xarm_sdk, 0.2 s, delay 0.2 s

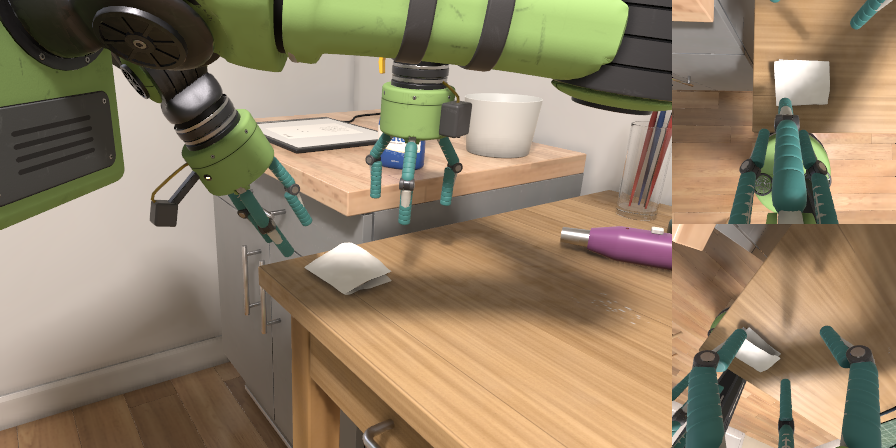R 385 -344 81, 5 3 -100, 52 -85 0, 90. L 304 -210 61, 37 -38 -85, -33 -91 27, 44. Camera -271 -408 286, 92 22 -33, 24 -97 1
right.set_servo_cartesian([385.0, -343.8, 80.9, -180.0, -3.3, 31.6])
right.set_gripper_position(748)
left.set_servo_cartesian([304.2, -209.5, 61.0, 162.5, -27.4, -11.8])
left.set_gripper_position(365)

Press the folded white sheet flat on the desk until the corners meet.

right.set_servo_cartesian([366.0, -292.1, 68.9, -181.1, -3.3, 25.9])
right.set_gripper_position(475)
left.set_servo_cartesian([309.0, -110.2, 86.6, 162.9, -27.6, -12.0])
left.set_gripper_position(599)
